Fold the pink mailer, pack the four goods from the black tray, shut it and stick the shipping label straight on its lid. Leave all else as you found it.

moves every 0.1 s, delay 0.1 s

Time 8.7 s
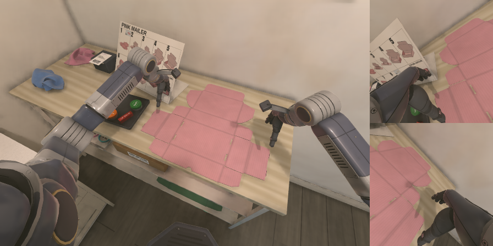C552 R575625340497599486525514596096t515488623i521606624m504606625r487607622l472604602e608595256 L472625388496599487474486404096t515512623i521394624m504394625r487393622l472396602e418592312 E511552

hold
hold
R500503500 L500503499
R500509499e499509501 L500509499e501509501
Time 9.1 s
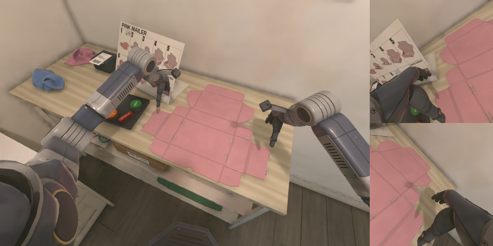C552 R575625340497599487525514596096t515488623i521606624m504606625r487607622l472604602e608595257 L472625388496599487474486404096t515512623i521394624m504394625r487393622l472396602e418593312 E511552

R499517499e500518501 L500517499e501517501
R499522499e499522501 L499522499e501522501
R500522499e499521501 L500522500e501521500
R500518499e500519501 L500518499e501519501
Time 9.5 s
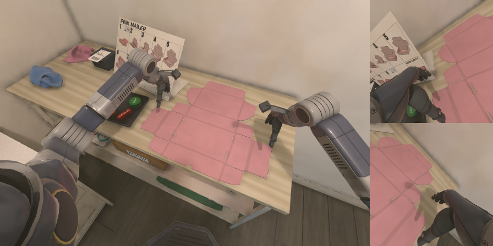C552 R575626340497599487525514596096t515488623i521606624m504606625r487607622l472604602e608595257 L472626388496599487474486404096t515512623i521394624m504394625r487393622l472396602e418593312 E511552

R500511499e501513503 L500510499e501513502
hold
R499499499
hold
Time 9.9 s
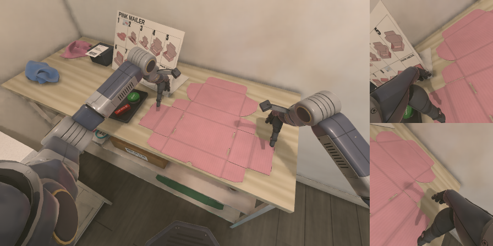C552 R575625340497599487525514596096t515488623i521606624m504606625r487607622l472604602e609595257 L472625388496599487474486404096t515512623i521394624m504394625r487393622l472396602e418592312 E511552

hold
R500500499
E493502
E475506
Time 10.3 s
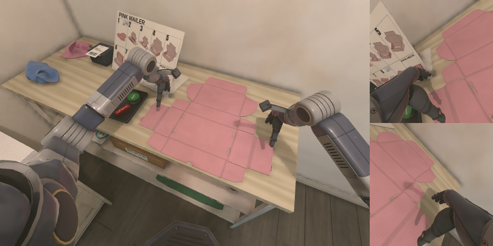C552 R575625340497599487524514596096t515488623i521606624m504606625r487607622l472604602e608595257 L472625388496599487474486404096t515512623i521394624m504394625r487393622l472396602e418592312 E511552

E457511
E453512
hold
hold
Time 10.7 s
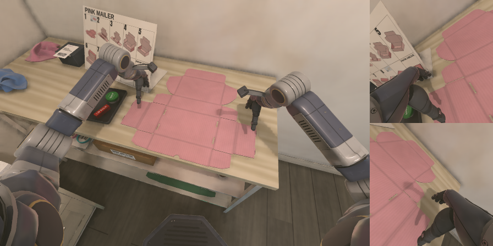C555 R557624352499599486509514599096t515488623i521606624m504606625r487607622l472604602e603594275 L447624383499599486490486401096t515512623i521394624m504394625r487393622l472396602e406592299 E502555

hold
hold
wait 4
Li499500500m500510500r500504501
Li497500500m500534493r500524499l501512505
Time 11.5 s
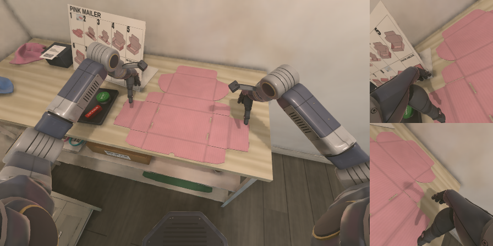C555 R553624354499599486505514599096t515488623i521606624m504606625r487607622l472604602e602594279 L442624381499599486493486401096t515512623i521394624m504394625r487393622l472396602e404591296 E500555

Li495500500m501555471r501558481l505543504
Li495500500m502550457r502560455l507563481
Lm502529461r503540449l506551455
Lm501509478l502524457
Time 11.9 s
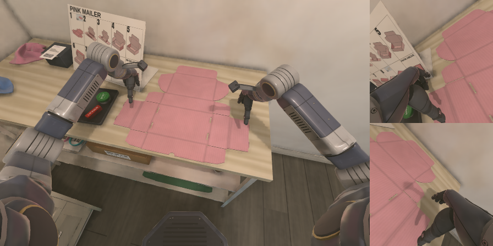C555 R553624354499599486505514599096t515488623i521606624m504606625r487607622l472604602e602594279 L442624381499599486493486401076t515512623i517395624m505447600r488448604l476437606e404591296 E500555

Lr501501488l500502476
Lm500500494r500500498l500500494
Lr500500496l501500496
Ri499500500m500493500r500499500
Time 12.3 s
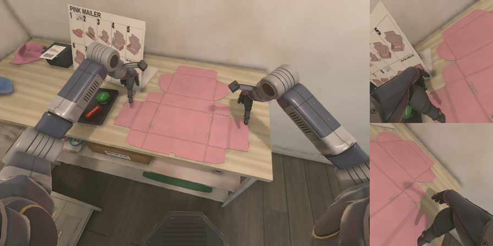C555 R553624354499599486505514599096t515488623i521606624m504606625r487607622l472604602e602594279 L442624381499599486493486401072t515512623i515395624m506456577r490460570l478461563e404591296 E500555

Ri497500500m500467494r500480501l501492504 Lr500500498
Ri495500500m501444473r501448487l503463506 Lr500500499
Ri495500500m502448456r502436457l507439486
Rm502470460r502456447l507444457
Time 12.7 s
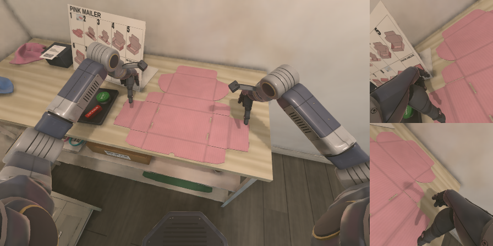C555 R553624354499599486505514599086t515488623i518606624m504573619r488584622l473593607e602594279 L442624381499599486493486401072t515512623i515395624m506456574r490460567l479461560e404591296 E500555

Rm501491477r502484459l505472452
Rm501498492r501498485l501496470
Rm500500494r500500498l500501493
Rr500500498l500500498
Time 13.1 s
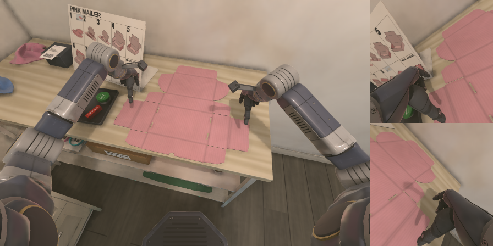C555 R553624354499599486505514599072t515488623i515605624m506544579r490540569l479539562e602594279 L442624381499599486493486401072t515512623i515395624m506456574r490460566l479461560e404591296 E500555

Rm500500497r500500498
hold
Rr500500498l500500499
hold
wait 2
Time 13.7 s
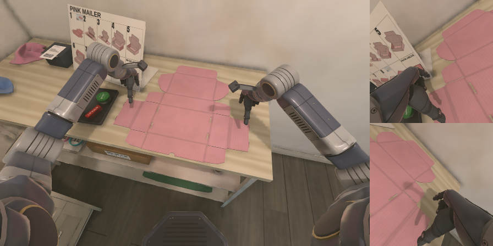C555 R553624354499599486505514599072t515488623i515605624m506544574r490540566l479539560e602594279 L442624381499599486493486401072t515512623i515395624m506456574r490460566l479461560e404591296 E500555

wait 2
R500517500t500503501i500492502 L499518499t500497501i500508502
R500535501t500511502i500483500 L498536499t500489502i500517500
R499539500t500511501i500484497 L498540499t500489501i500516497
R499533500t500512500i500488492e495512491 L498533499t500488500i500512492
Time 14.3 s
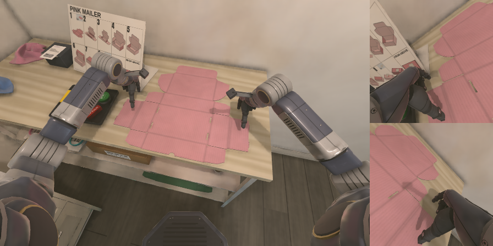C555 R553634355499599486505514599059t515494625i515593625m506544574r490540566l479539560e600598277 L442634381499599486493486401059t515506625i515407625m506456574r490460566l479461560e405595294 E500555

R499525498t500509497i500495492 L498524497t500491497i500505492
R499517495t500510492i500496493 L498516494t500490492i500504493
R498510486t500509490i500495493 L497512486t500491490i500505493
R496508476t499503494i500494495 L495509477t500497494i500506495e493509484
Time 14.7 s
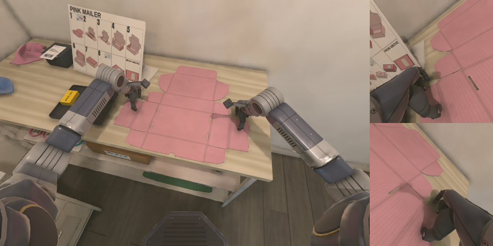C555 R552642355499599488505512599042t515508620i515586614m506544574r490540566l479539560e598602274 L441642381499599488493488401042t516493620i515414614m506456574r490460566l479461560e406600291 E500555

R494505470t500504491 L493507470t500496491e490511479
R493502466t500504499i500496500r500501499 L491504467t500497500i500505501r500499499l500499499e491513475
R493502466t500505500i500495501m500500498r500501498l500501498 L490504466t500495501i500506501m500500498r500500498l500499498e493514472
R494502466t500499500i500499500m499500500r500501500l501500500 L491503466t500501500i500501500m500501500r500499500l500499500e495513472
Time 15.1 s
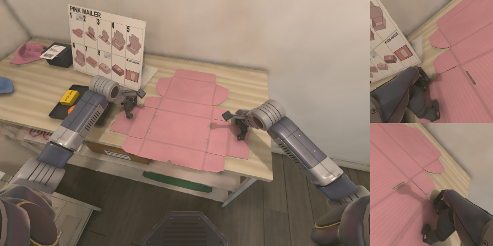C555 R550643342499599487505513599033t515513613i515580610m506544574r490540566l479539560e598606264 L438644369499599488493488401034t516487613i515420610m506456574r490460566l479461559e402604282 E500555

R493502467t500499496i500501500m500500501r500500501 L491503467t500500495i500499500r500500501l500500501e497512473
R492502469t500499495m500500501 L491503469t500500494m500500501r500500501e498511474
R492501475t500500497i500501501 L494501475
R493501481 L497501481t500500499
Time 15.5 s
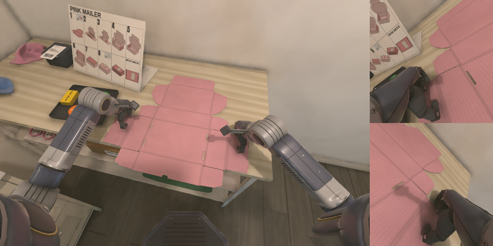C555 R547644330499599488505512599034t515513609i515581610m506544574r490540566l479539560e598609255 L435644356499599488493488401034t516487609i515419610m506457574r490460566l479461560e401610270 E500555

R496502489 L499501489
Lt500500501
hold
L500502498i500501501
R500499498 L501499498
